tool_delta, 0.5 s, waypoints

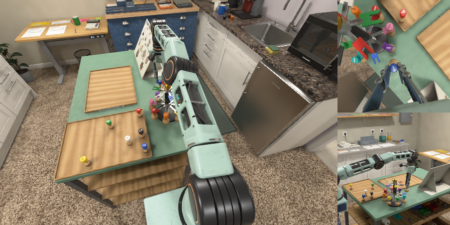R -54 559 725, -2 99 -11, -98 0 18, 25. Base. Head -15 50. Camera 704, 0 77 64, 100 0 0

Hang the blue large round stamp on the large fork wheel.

R499449527500499500496 B500500500 E500500
